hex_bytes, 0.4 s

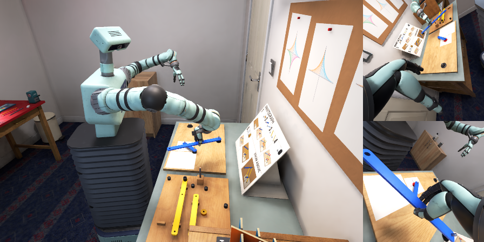R 57 590 887, -4 100 2, -30 -4 95, 18, tips 13 25 104, 17 55 105, 3 55 105. L -45 461 1475, 0 100 0, -57 0 82, 81, tips 13 10 103, 18 -89 104, 3 -90 105. Base. Camera 734, -2 46 89, 100 5 0

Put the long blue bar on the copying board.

7FC9C88557FA7E0AC7F5B800800800800800800800800800800800800800800800000800800800800800800800800800800800800
